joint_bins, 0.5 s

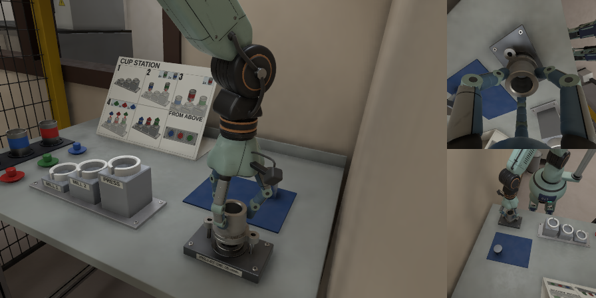R joints 34 22 110 6 42 -154, 367 -258 944, 0 0 -100, -43 90 0, 47, tips 0 -31 146, 28 17 146, -25 15 146. Torso joints 275. Camera -54 -390 1259, 86 32 -40, 36 -93 5

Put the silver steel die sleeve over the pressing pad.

128 131 129 128 125 127 57 128 128 128 129 127 128 128 128 128 128
